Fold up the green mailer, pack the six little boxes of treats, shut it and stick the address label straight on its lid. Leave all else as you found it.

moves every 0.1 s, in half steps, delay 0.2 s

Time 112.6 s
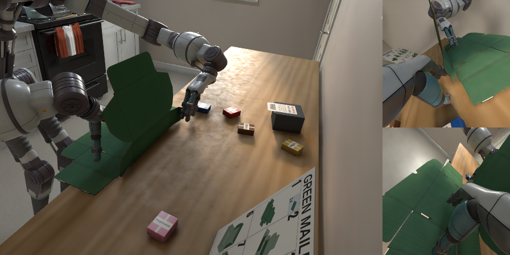C532 R447631433516599494545498589119t521486652i530629654m506631654e325591375 L509632499490597478541524588063t521455653i533373655m506370655e458581616

R500512500
R498512499
R500514500
R500512500
R500510500
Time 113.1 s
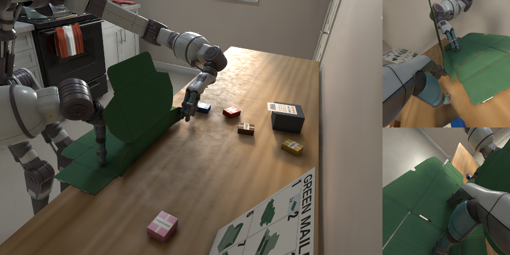C532 R448635434516598494545498589119t521485651i530629654m506631654e325593376 L509632499490597478541524588063t521455653i533373655m506370655e458581616

hold
R500510500500498500500t501502501
Rm500499501
hold
hold
Ri501501500m501499500
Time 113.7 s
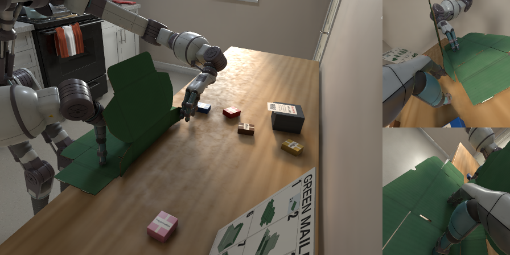C532 R448635434517598494545498589119t521485651i529629654m505630655e325593376 L509632499490597478541524588063t521455653i533373655m506370655e458581616

Rt501503501 L500500500
hold
L500500500
Ri501501500
Rt501504501
hold
L497500505
Rm501499501 L490500518
Rt501505502 L484500525500498500500e491492534
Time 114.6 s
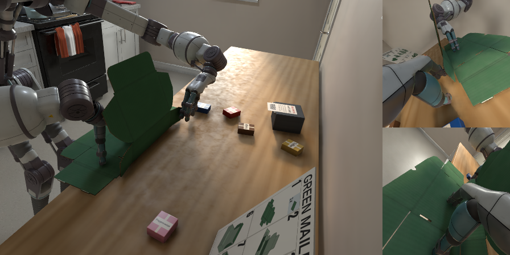C532 R448635434517598494545498589119t521485651i530630654m506631654e325593376 L509632499490597478541524588063t521455653i533373655m506370655e457581617

R500510500 L478500524
L474498522500498500500
Rt501505501m501499500 L470500518500498500500
Ri500501500 L467500514
L464502508502498501500
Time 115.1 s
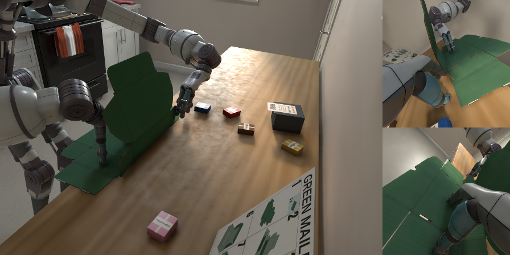C532 R448634434517598494545498589119t521486652i530630654m506631655e325593376 L502631505491597478539524589063t521455653i533373655m506370655e454580627

Rm501498500 L463500505502494501500
Rt502506502 L458500502500488500500
L454500500500482500500e479488546
Rt502507502 L452500496500478500500
Rt502508502m500497501 L452498492500476500500
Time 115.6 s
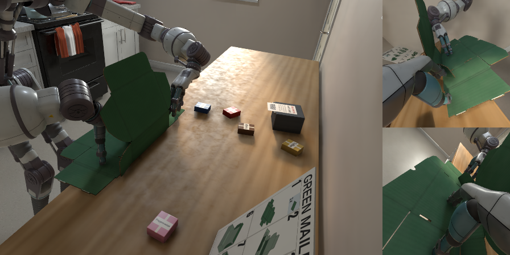C532 R448635434517598494545498589119t521485651i530631653m506631654e326593376 L492632507493597478531523592062t521455653i532374655m506370655e449579636

Ri499499501 L452500487500474500500
L453500481500474500500
Rt502507501 L456500476500474500500
Rt502505501 L462500474500476500500
L469500474500476500500
